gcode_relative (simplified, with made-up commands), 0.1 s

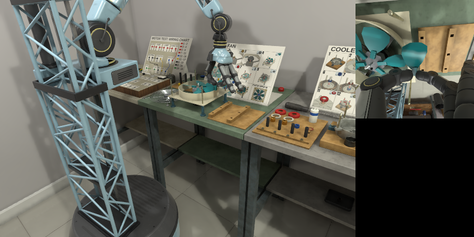R 430 -366 931, -12 3 -99, -20 -98 0, 5, tips 0 -16 158, 30 116 164, 0 12 160, -30 117 164. Camera -541 -923 1322, 68 58 -45, 61 -79 -8

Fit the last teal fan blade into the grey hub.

G91 G1 X-4.4 Y10.1 Z4.5 A0.1 B-0.2 C9.5 S0.3
